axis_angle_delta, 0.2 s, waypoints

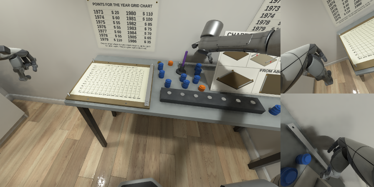R 768 -516 860, -15 -44 -88, 97 -26 -3, 50, tips 11 6 134, 16 97 135, 7 47 80, -11 44 71. L 600 402 943, 0 0 -100, -100 0 0, 21, tips 15 -25 122, 17 -77 124, 6 -47 80, -11 -44 71. Base. Camera 134 -9 1275, 67 -8 -74, -12 -99 0

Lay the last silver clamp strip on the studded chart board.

right position: 0.0 -0.1 -0.3; gripper: 5.0; thumb: 0.0 0.1 0.0; index: 0.0 -0.1 0.0; middle: 0.0 0.0 0.0; ring: 0.0 0.0 0.0
left position: 0.0 0.0 0.0; gripper: 2.1; thumb: 0.0 0.0 0.0; index: 0.0 0.0 0.0; middle: 0.1 0.0 0.0; ring: 0.0 0.0 0.0
base: 0.0 0.0 0.0
